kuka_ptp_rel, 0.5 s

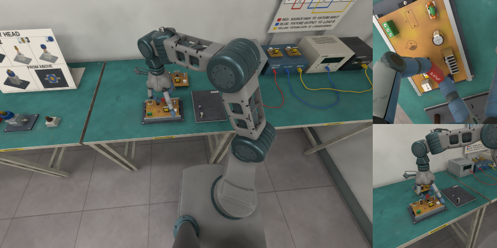R joints 15 -71 26 82 -1 72 114, 461 314 100, -1 0 -100, 54 -84 0, 22, tips 0 -20 158, 107 0 151, 0 20 158, -114 0 147. Torso joints 483. Camera 7 168 639, 50 4 -86, 7 -100 0

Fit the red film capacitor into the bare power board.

PTP_REL {A1 -8.61, A2 4.54, A3 3.57, A4 -5.45, A5 -0.88, A6 2.10, A7 20.67}
GRIP(7.1)
